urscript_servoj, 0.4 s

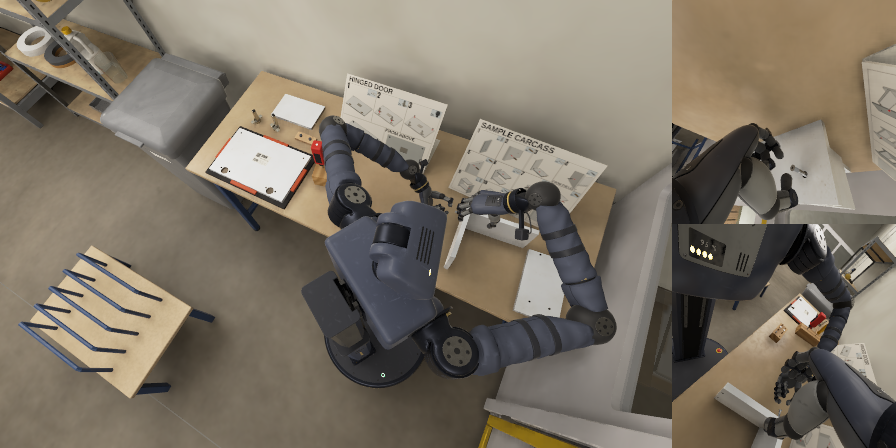R joints 86 22 -71 102 117 -82 -46, 384 28 306, 0 1 -100, -60 80 0, 68, tips 15 6 125, 21 88 125, 4 88 125, -13 89 122, -28 91 109. L joints 64 70 -101 114 -51 24 -49, 439 152 100, 49 -87 -4, 35 16 92, 12, tips 17 -28 106, 17 -66 107, 7 -44 74, -10 -40 66, -21 -39 60. Torso joints 722. Base. Camera -95 -177 1282, 11 40 -91, 86 -50 -11
servoj([1.4974, 0.3910, -1.2367, 1.7795, 2.0370, -1.4309, -0.8029]) # right
rq_move(76) # right
set_thumb([0.015, 0.006, 0.125]) # right
set_index([0.021, 0.088, 0.125]) # right
set_middle([0.004, 0.088, 0.125]) # right
set_ring([-0.013, 0.089, 0.122]) # right
set_little([-0.028, 0.091, 0.109]) # right
servoj([1.1121, 1.2303, -1.7597, 1.9946, -0.8934, 0.4137, -0.8607]) # left
rq_move(222) # left
set_thumb([0.017, -0.028, 0.106]) # left
set_index([0.017, -0.066, 0.107]) # left
set_middle([0.007, -0.044, 0.074]) # left
set_ring([-0.010, -0.040, 0.066]) # left
set_little([-0.021, -0.039, 0.060]) # left
set_torso([0.722])
set_base([0.000, 0.000, 0.0000])

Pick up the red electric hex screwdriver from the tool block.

set_middle([0.004, 0.089, 0.126]) # right
set_little([-0.027, 0.091, 0.109]) # right
servoj([1.1050, 1.2355, -1.7550, 1.9945, -0.8861, 0.4175, -0.8730]) # left
rq_move(221) # left
set_thumb([0.017, -0.027, 0.107]) # left
set_index([0.017, -0.067, 0.108]) # left
set_middle([0.006, -0.044, 0.074]) # left
set_little([-0.022, -0.039, 0.059]) # left
set_base([0.000, 0.000, -0.0003])
